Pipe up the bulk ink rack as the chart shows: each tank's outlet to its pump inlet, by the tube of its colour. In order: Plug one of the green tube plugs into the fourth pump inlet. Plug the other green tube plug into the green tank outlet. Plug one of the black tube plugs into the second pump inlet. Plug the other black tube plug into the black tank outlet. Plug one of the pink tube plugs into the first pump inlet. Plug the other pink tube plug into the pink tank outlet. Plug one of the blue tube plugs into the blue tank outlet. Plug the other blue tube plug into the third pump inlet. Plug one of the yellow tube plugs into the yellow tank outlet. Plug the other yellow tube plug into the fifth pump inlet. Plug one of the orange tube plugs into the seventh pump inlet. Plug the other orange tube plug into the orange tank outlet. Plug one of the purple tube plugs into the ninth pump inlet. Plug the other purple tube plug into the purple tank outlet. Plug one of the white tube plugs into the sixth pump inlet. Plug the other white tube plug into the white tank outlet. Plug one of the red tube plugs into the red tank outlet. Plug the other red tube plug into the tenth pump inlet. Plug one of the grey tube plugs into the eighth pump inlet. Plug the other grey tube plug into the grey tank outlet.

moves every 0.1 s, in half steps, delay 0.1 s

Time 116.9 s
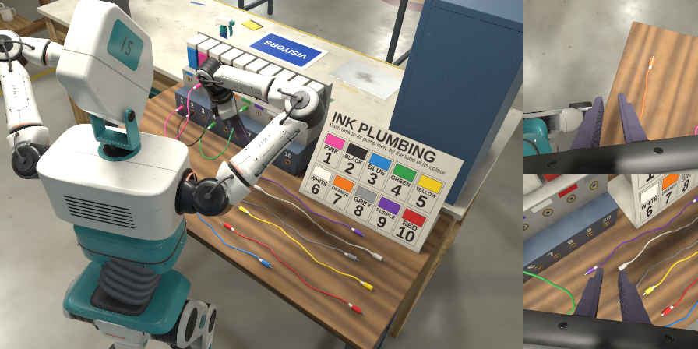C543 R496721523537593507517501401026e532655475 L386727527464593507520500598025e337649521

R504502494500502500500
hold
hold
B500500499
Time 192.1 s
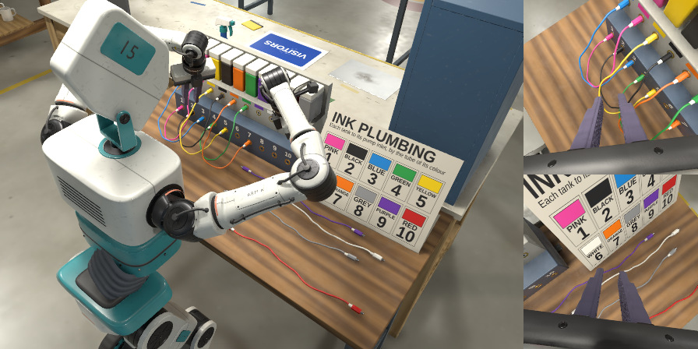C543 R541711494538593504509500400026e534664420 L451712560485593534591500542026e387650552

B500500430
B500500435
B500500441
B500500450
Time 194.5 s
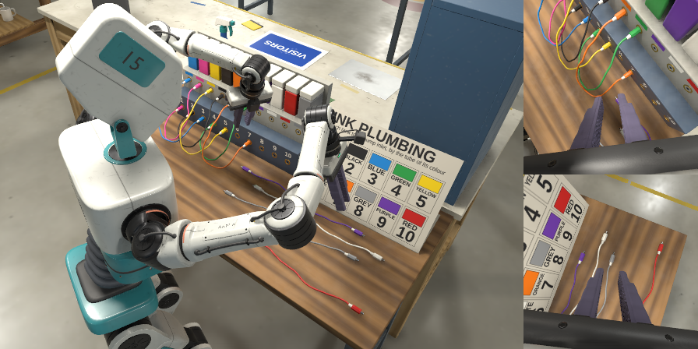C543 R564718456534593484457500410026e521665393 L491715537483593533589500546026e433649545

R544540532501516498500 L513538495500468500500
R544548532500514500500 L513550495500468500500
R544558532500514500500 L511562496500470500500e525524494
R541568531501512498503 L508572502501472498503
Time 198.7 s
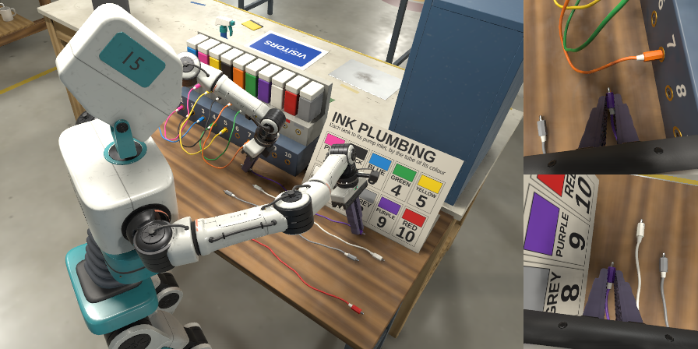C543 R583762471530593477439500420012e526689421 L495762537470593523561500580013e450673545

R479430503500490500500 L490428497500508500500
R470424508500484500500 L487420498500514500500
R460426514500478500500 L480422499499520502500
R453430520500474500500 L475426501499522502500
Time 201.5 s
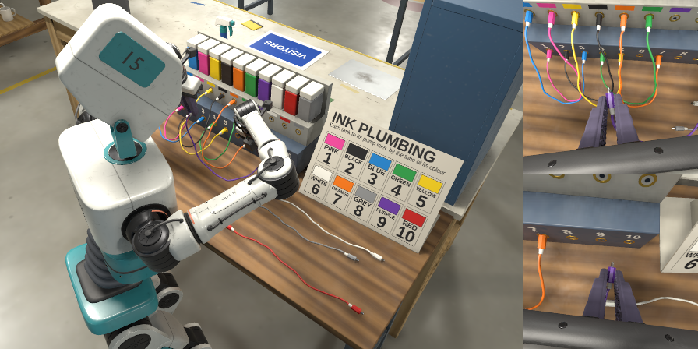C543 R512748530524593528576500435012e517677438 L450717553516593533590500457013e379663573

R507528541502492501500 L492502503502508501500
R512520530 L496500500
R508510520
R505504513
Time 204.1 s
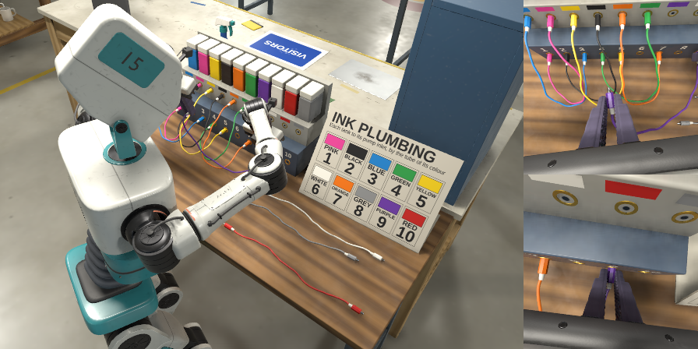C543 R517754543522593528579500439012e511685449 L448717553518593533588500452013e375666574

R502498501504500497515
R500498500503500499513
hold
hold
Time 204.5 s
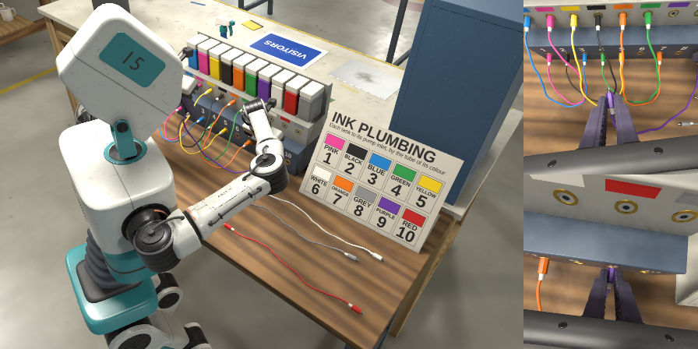C543 R517754543523593530580500439022e512685448 L448717554518593533588500452013e375666574

hold
hold
R499492497
R496482494
R494464484500502500500 L503500499
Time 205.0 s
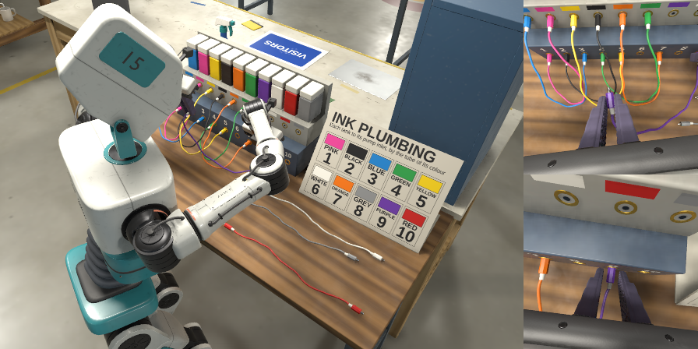C543 R517753542523593530580500439025e512684448 L448717554518593533588500452013e375666574

R495450473500506500500 L507500499
R500442458500510500500 L513500500500502500500
R508442446500514500500 L520502501
R517446437500518500500 L524504500500502500500e515486496
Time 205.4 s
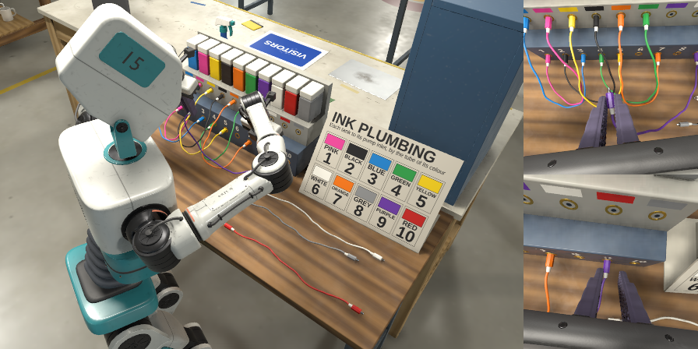C543 R516743536524592529577500436025e514678443 L450717554518593533588500452013e377666574

R524454432499522502500 L529504500500504500500
R531462431497526501500 L533502500
R537472431497528501500 L536504499500504500500
R543480429499528502500 L538506500500506500500
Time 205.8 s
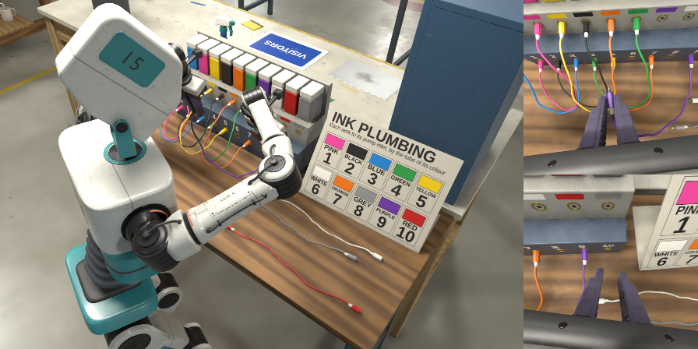C543 R521732522529592525565500424025e518671431 L456718554518593533587501450013e381663573

R548484428500530500500 L537506502
R551488429498530499500 L537506502499504497500
R554492433498530499500 L536506504
R556498434497530501500e507494457 L536508504500504500500
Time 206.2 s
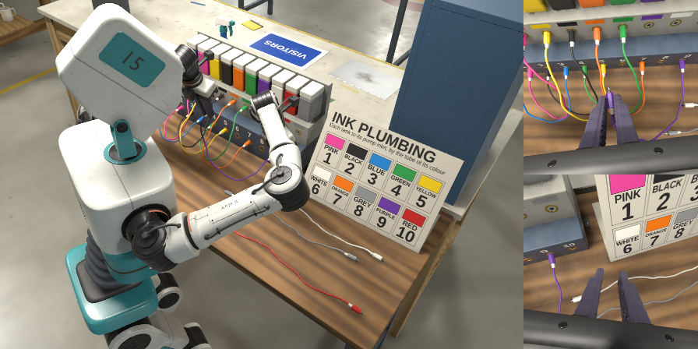C543 R532728506534592518547500412025e521669420 L464719554520593532585500447013e388661573

R558502435499532502500 L536508504500504500500
R558502435500532500500 L536508504500504500500
R559504433498530499500 L535508506
R560506435500530500500 L532508507501502498500e520494494
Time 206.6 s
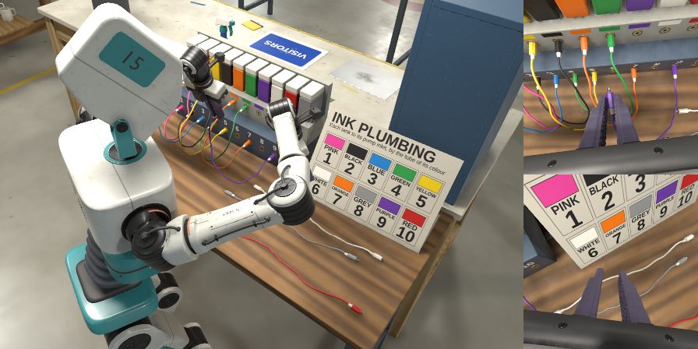C543 R544728491536593510524500403025e523668410 L472721555520593531583500445013e394661572

R561508438500532500500 L532508507501504498500
R562510441498532499500 L534508507
R562512443498532499500 L534510507500502500500
R562514443500532500500 L534510507500502500500
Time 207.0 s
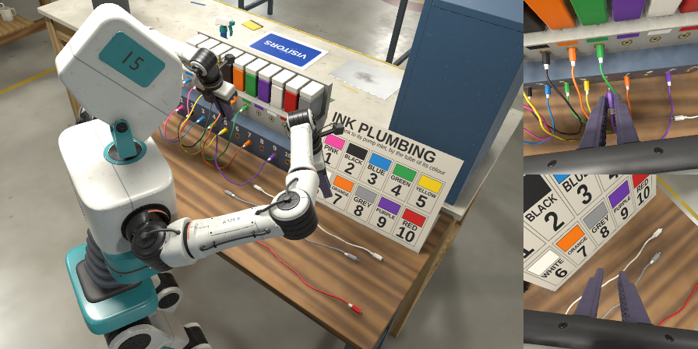C543 R558730477538593500500500400025e524670403 L480723556521593531582500443013e399660571

R562516443500532500500 L533510509
R562518443500530500500e503508490 L532510511501502498500
R561522447499530497500 L532512511501504498500
R561526451499532497500 L532510513
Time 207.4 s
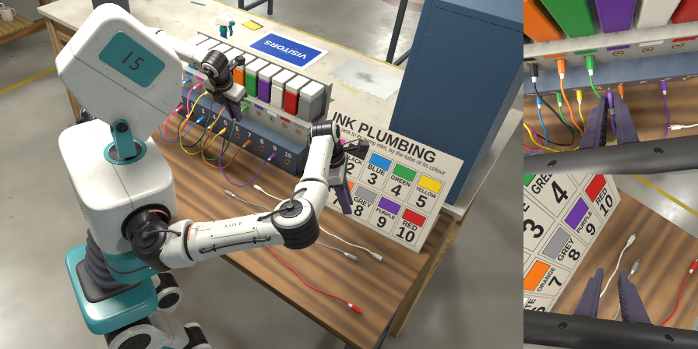C543 R572734465536593491476500403025e525673399 L487725558521593531581500442013e405661571

R561532451500532500503 L532508516500502500500
R559538455500530500500 L533510518
R555542460501528498500 L532510517e520502496
R545544471501524498500 L525508517
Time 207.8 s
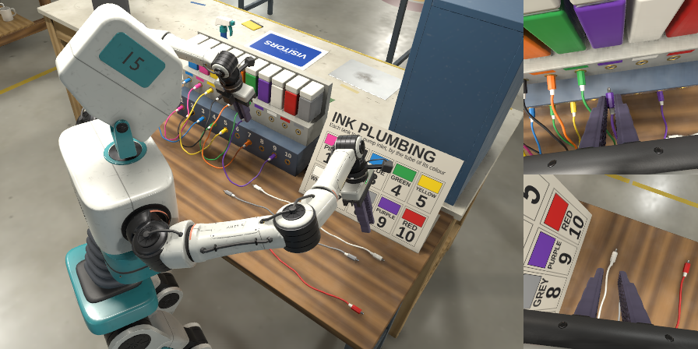C543 R586741454533593483453500412025e526678400 L495727562522593530580501440013e410663570

R533544478501520498503 L519506516
R520542485498512499496 L512506512
R512538493498506499500 L507504508
R505528498 L505500504
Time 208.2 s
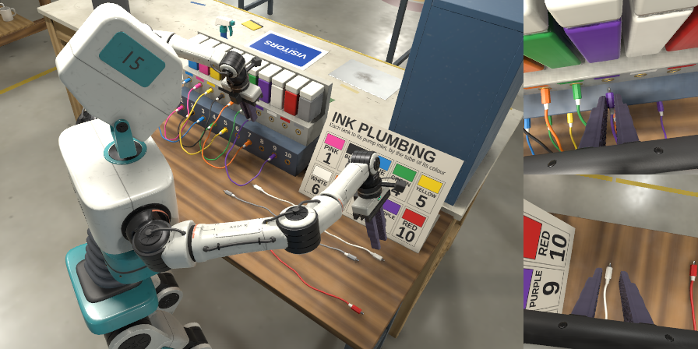C543 R593751448530593478440500420029e528683404 L499729565522593530580500440013e413664569

R502514501
R500506500
hold
hold
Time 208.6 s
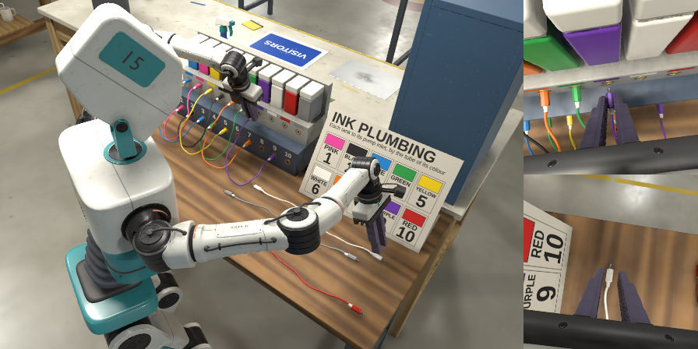C543 R594755448530593477440500420024e528685404 L500729566522593530580500440013e413664569

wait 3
L501500503
L504500506
L505500509
L505500507
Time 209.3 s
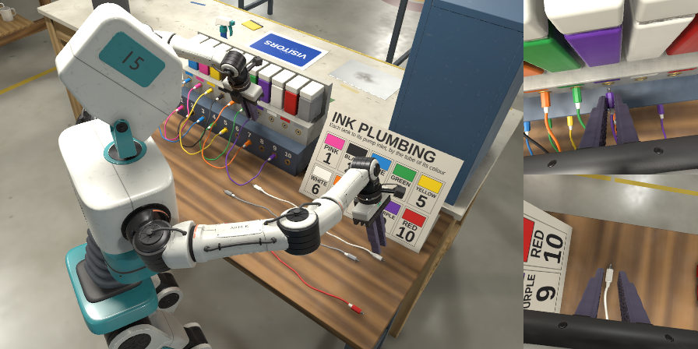C543 R594755448530593477440500420024e528685404 L500729567522593530580500440013e414664570

L505500507
L507500508
L507500508
R502500501500502500500 L509500509
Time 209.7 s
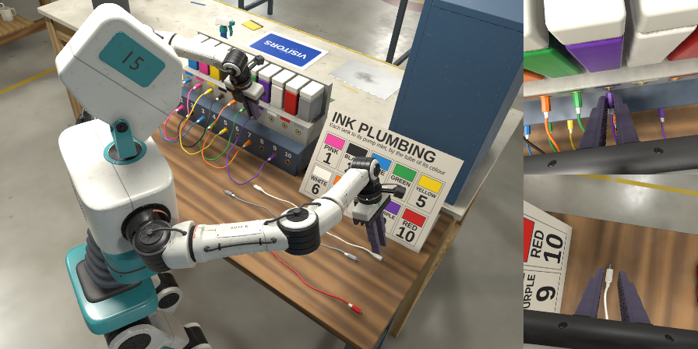C543 R594755448530593477440500420024e528685404 L501729568522593530580500440013e414664569

L510500511
R499502502 L510500511
L511500514
L513502515502502496500
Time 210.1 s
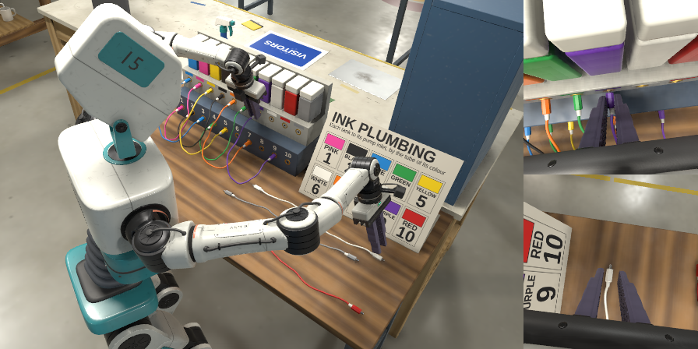C543 R594755448530593477439500421024e528685405 L502729569521593529580501440013e415665569

L513502515
hold
hold
hold
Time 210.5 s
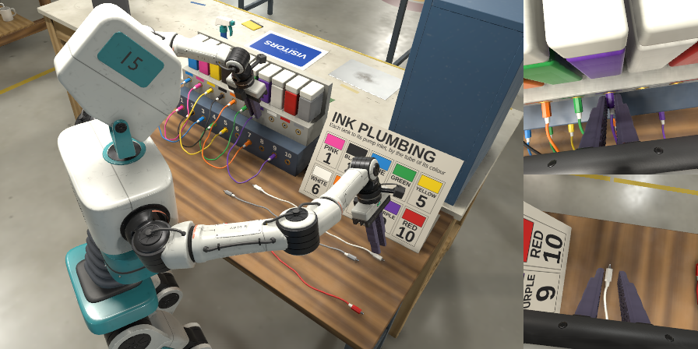C543 R594754448530593477439500421024e528685405 L502729569521593529580500440013e415665569

L506502505
L502500501502500496514
L500500500501500498513
hold
hold
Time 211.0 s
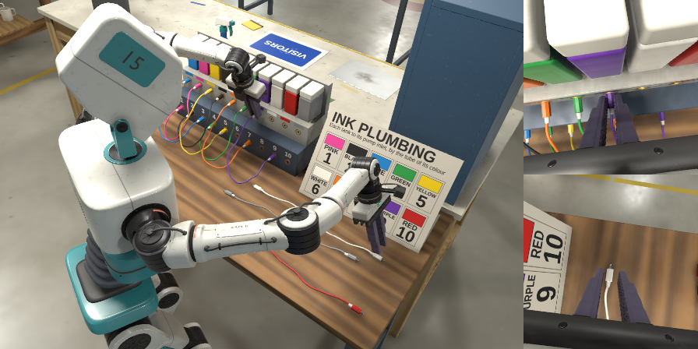C543 R594755448530593477439500421024e528685405 L502729570522593529580500440021e415665570

hold
hold
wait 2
L497492496
L495482491500498500500
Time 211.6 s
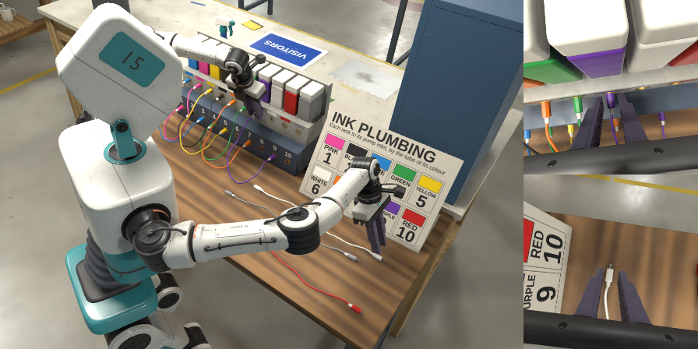C543 R594755448530593477439500421024e528685405 L502729570522593529580500440026e415665570

L493468477500492500500
L493458463500486500500
L496458454500478500500e522464468
L498466448500470500500
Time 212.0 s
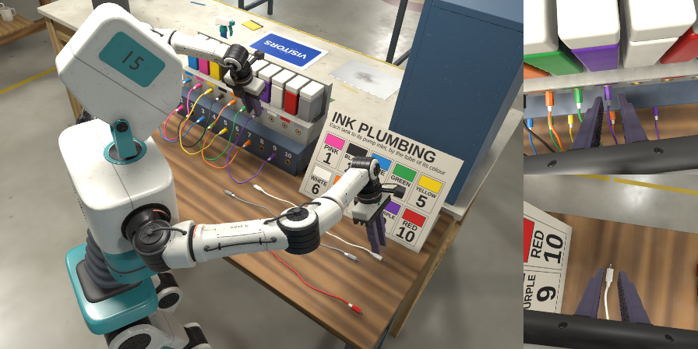C543 R594755448530593477439500421024e528685405 L501722565521593531583500444026e415661567

L501476447500468500500
L503486448500470500500
L505492452500470500500
L506494454500468500500
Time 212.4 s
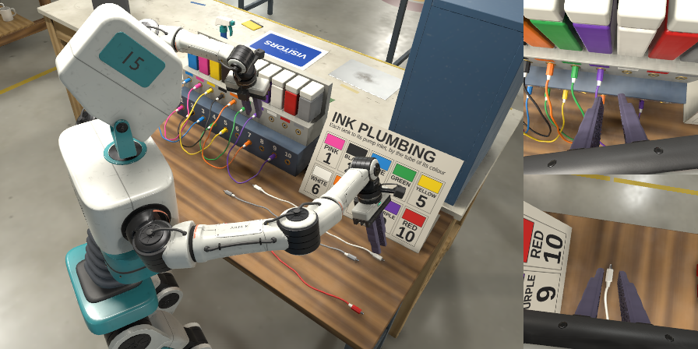C543 R594755448530593477439500421024e528685405 L501717553513593535594500465026e423655559

L505498456500468500500
L505502458500470500500
L506506461500470500500
L505508462499470502500
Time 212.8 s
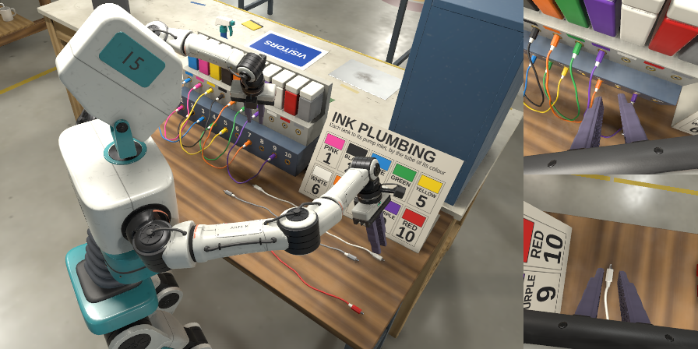C543 R594755448530593477439500421024e528685405 L502716543504593537599500489026e431653551

L505510462500470500500
L505512462500470500500
L506514463498470499500e530502465
L506516465498468499500
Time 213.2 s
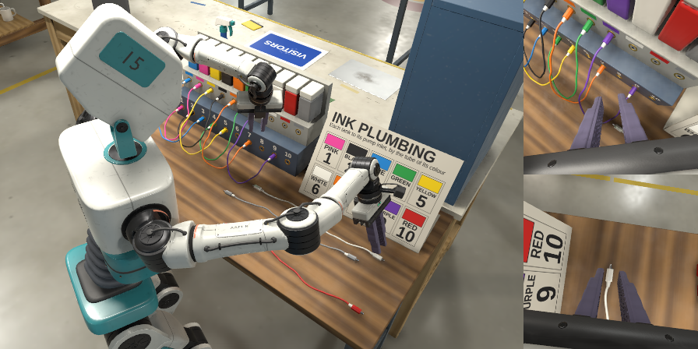C543 R594755448530593477439500421024e528685405 L503718535495593537599500513026e439653543

L506518465500468500500
L507522466500470500500
L507524466500470500500
L507526468500470500500
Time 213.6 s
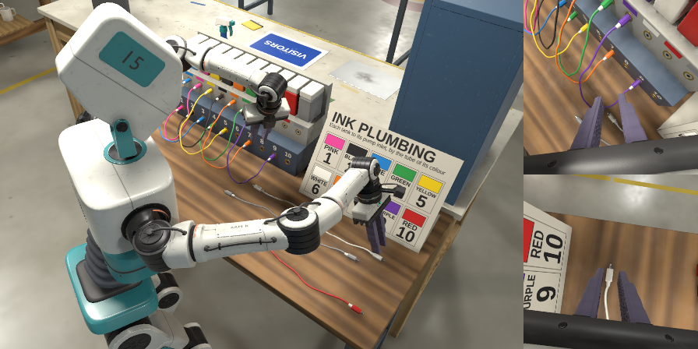C543 R594755448530593477439500421024e528685405 L505722527486593535593500537026e446656535

L506530469501470498500
L505536471500470500500
L507540472500470500500
L506548474500470500503
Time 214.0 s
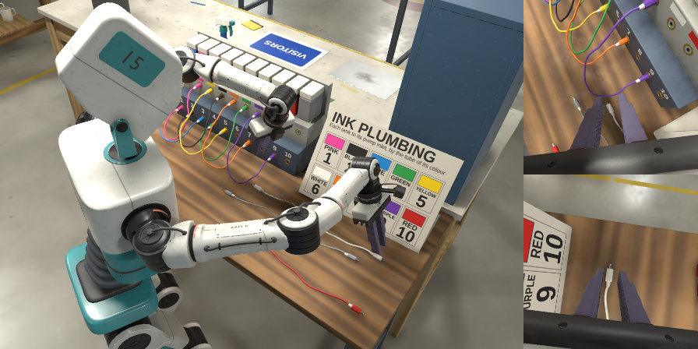C543 R594755448530593477439500421024e528685405 L506729520478593531582500558026e452661529

L506558478500470500500
L504566482498472499500
L499566488499478497500
L498560495501484498495
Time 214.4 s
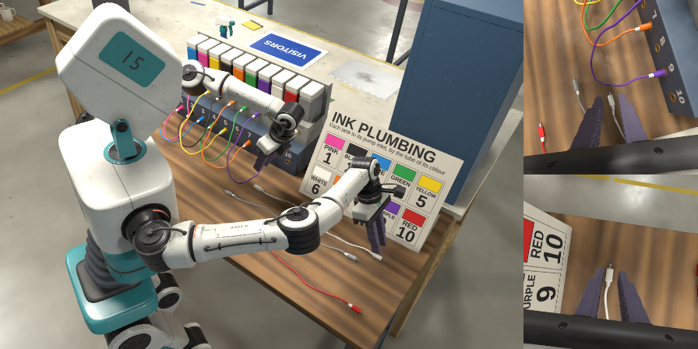C543 R594755448530593477439500421024e528685405 L507742515471593524566501575029e457669526

L497548501
L496538503500496500500e503510504
L496526503
L497516501
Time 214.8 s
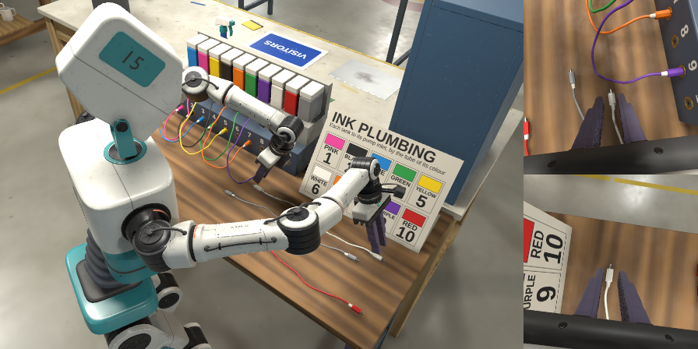C543 R594755448530593477439500421024e528685405 L506753514470593522560500580024e459674527

hold
hold
hold
R502504501 L500504500
